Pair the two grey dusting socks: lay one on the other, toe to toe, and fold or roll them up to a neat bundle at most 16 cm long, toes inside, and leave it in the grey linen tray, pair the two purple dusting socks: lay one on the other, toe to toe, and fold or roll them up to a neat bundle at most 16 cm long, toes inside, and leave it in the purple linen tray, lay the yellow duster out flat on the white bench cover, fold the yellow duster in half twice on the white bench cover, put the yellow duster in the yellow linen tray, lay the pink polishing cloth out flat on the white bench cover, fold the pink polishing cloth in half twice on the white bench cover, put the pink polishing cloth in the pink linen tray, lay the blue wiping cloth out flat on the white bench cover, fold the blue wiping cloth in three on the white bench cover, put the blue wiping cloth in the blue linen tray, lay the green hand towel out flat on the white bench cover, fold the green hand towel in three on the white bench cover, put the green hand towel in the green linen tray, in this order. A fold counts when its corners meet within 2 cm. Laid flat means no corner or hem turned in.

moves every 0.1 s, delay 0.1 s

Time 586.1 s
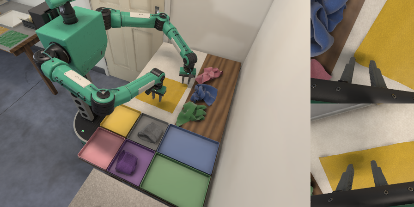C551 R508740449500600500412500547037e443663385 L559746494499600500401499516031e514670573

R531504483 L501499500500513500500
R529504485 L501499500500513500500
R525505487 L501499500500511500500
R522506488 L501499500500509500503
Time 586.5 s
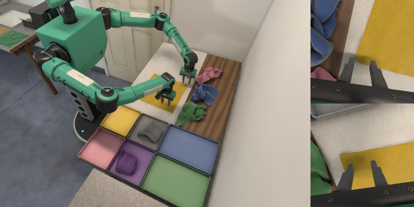C551 R522742442500600500412500547037e446666390 L560746494500600500406499535034e514669572

R519505489 L500499500500508500500
R515503491 L499499500500507500500
R507501494 L499499500
hold
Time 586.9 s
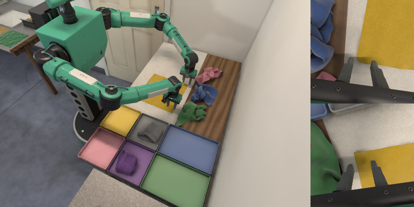C551 R531745437500600500412500547037e449668396 L561746494499600500412499547037e514669572

R499499500
hold
R499500500 L499500499
R500504499 L499504498
R501510499501500501500 L498508497
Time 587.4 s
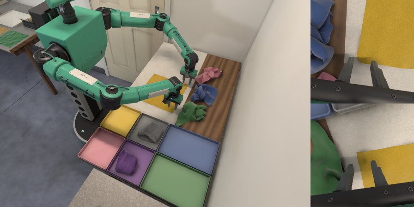C551 R531745437501600500412500547037e449668396 L561746494499600500412499547037e514669572

R501516500 L498513497501500501500
R500519501501500501500 L499515497
R500516501500500501500 L498515498501500501500
R499513500 L498511499
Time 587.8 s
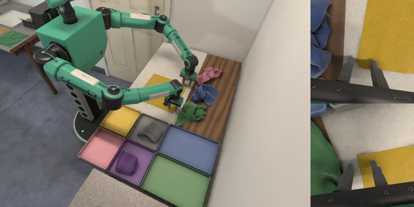C551 R532751437499600501412499547037e450672398 L561752493498600501412498547037e514672569

R499507500500500500500 L498505500
L499501500
hold
hold
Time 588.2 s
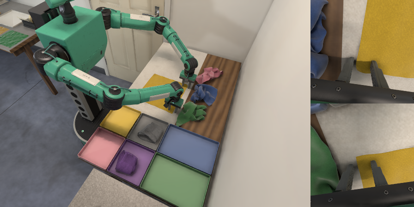C551 R532755437498600501412498547037e451674400 L561755493498600501412497547036e514674568

R497501500500500500494 L498501500500500500495
R496501501500500500488 L496501501500500500489
R496501501 L495501502
R496501501500500500493 L495501502500500501492
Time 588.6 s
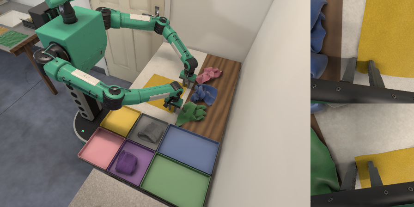C551 R532755438498600501412498547025e451674400 L560755493498600501412497547026e514674569

R494501502501500501500 L495501502e501499498
R494502501501500501492 L495501502501500501493
R494502501 L495501502
R495502502500500501494 L495501502501500501497
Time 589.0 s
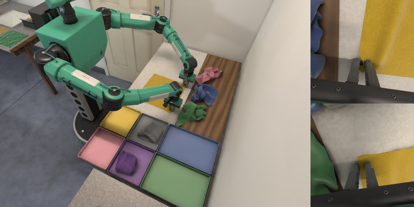C551 R531755438497600502412497547014e450674399 L559755493496600502412496547012e514673569

R495502502501500502500 L495501502
R494504502501500502496 L496501502501500502497
R494503502501500502500 L496501502
L497501502501500502504
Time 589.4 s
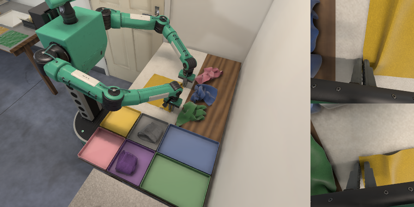C551 R530754439496600503412495547009e450674399 L558755494495600502412494547003e514673569

R496504501500500502500
R496504501500500501497
hold
R496504501500500501495 L498501501501500500495
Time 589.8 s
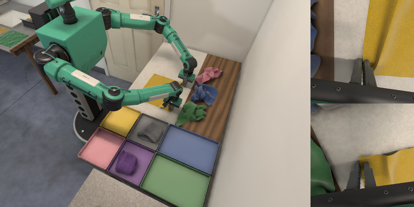C551 R529754439495600504412494548009e450675399 L557755494493600503412493547004e514673569

hold
hold
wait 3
R497503500500499500500
R497500500499499499515
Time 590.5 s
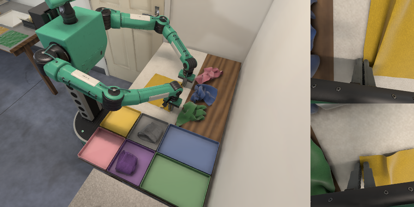C551 R529754439494600504412493548007e450674399 L557755494493600503412493547002e514673569

R496497501499500498503
R497494501499500498509
R497489501499500497500
R495490502498500497512
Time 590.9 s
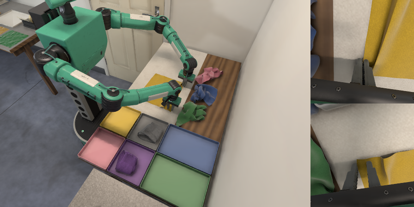C551 R528752439497600502412496547021e449673397 L557755494493600504412492547002e514673569

R494493502
R495496502499500498500
hold
R498498500
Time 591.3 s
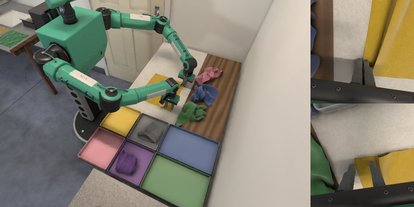C551 R527750440501600500412500547031e448671395 L557755494493600503412492547002e514673569

hold
R499499500
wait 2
R503504501500499501503
R507509502
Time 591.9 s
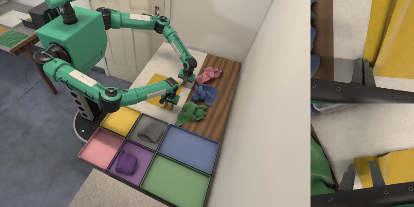C551 R527750440501600500412500547031e448671394 L557755494493600503412492547002e514673569

R508513502
R506512502501499500500
R502508501
hold
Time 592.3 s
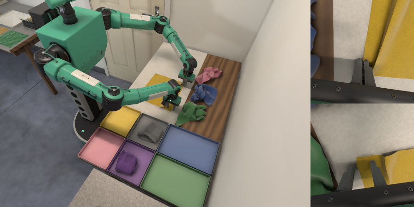C551 R530755441499600501411499546034e450674399 L557755494493600503412492547002e514673569

hold
R498502500500500500495
R497502501500500500490
R496502501
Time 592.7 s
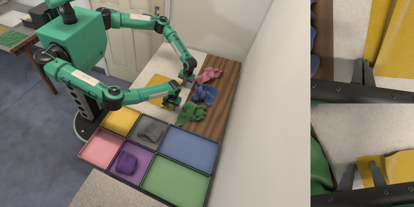C551 R530755441499600501411498546025e450674399 L557755494493600503412493547002e514673569

R496502501500500500494
R495502501
R495502502500500500493
R495502502
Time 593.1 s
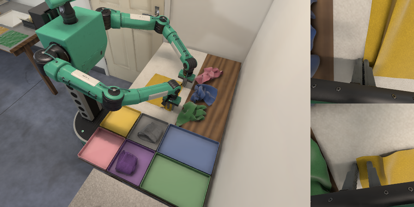C551 R529755442499600501411498546021e450674399 L557755494493600503412492547002e514673569

R495502502500500500494
R495502502
R494503502501500501494
R494503502
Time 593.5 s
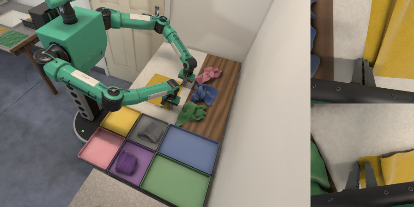C551 R528754442499600501411499546010e450674398 L557755494493600504412492547002e514673569

R494504502501500502500
R495504502
hold
hold
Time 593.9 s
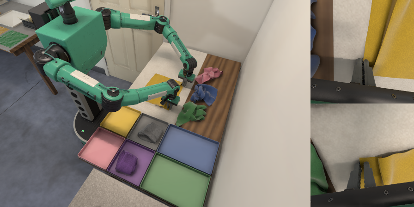C551 R527754442498600502411497546008e449674398 L557755494493600504412492547002e514673569

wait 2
R497503500
R497502500
R497501500
R497500500
R498499500
R499497500
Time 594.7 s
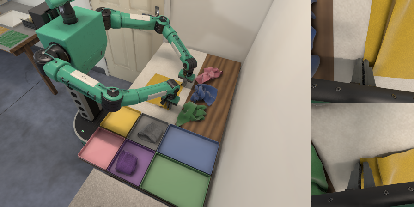C551 R527754442497600502411496546006e449674397 L557755494493600504412492547002e514673569

R501494499500500500490
R502492497
R503491496
R502493497
